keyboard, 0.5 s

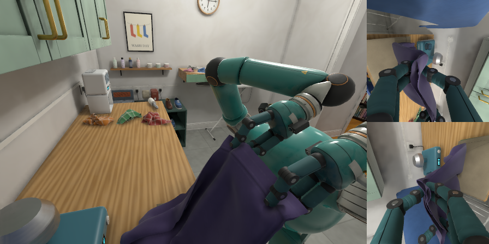R 129 207 305, -83 51 -20, 50 86 12, 0, tips 0 -11 146, 12 4 147, -12 3 146. L 151 227 186, -83 52 -18, -51 -85 -11, 0, tips 0 -6 141, 12 -22 146, -12 -21 145. Base. Camera 1433, 1 44 90, 100 -3 0

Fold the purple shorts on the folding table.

R> d11 f18 w3 q1 l2 L> d13 f19 w3 q1 l2
